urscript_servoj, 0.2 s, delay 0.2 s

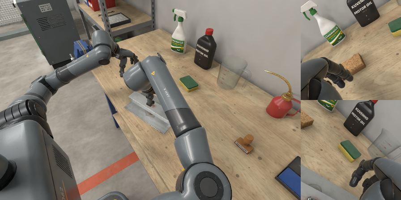R joints 89 24 -60 86 -124 88 -114, 527 149 1010, 1 0 -100, 98 17 1, 31, tips 17 14 109, 27 79 110, 6 44 75, -13 40 67. L joints 8 68 10 125 53 -92 46, 520 408 1016, 1 0 -100, -95 -31 0, 90, tips 16 7 123, 28 -100 125, 6 -100 125, -17 -100 121. Torso joints 586. Camera 254 -263 1535, 34 60 -73, 85 -53 -4
servoj([1.5592, 0.4253, -1.0528, 1.4990, -2.1688, 1.5329, -1.9949]) # right
rq_move(172) # right
set_thumb([0.017, 0.014, 0.109]) # right
set_index([0.027, 0.079, 0.110]) # right
set_middle([0.006, 0.044, 0.075]) # right
set_ring([-0.013, 0.040, 0.067]) # right
servoj([0.1417, 1.1932, 0.1768, 2.1815, 0.9262, -1.6002, 0.7965]) # left
rq_move(16) # left
set_thumb([0.016, 0.007, 0.123]) # left
set_index([0.028, -0.100, 0.125]) # left
set_middle([0.006, -0.100, 0.125]) # left
set_ring([-0.017, -0.100, 0.121]) # left
set_torso([0.586])

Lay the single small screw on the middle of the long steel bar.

servoj([1.5500, 0.5230, -1.0181, 1.5829, -2.1230, 1.5629, -2.0191]) # right
rq_move(171) # right
set_thumb([0.018, 0.014, 0.109]) # right
servoj([0.1441, 1.1949, 0.1777, 2.1799, 0.9283, -1.6020, 0.7957]) # left
set_index([0.029, -0.099, 0.125]) # left
set_middle([0.006, -0.101, 0.125]) # left
set_torso([0.585])
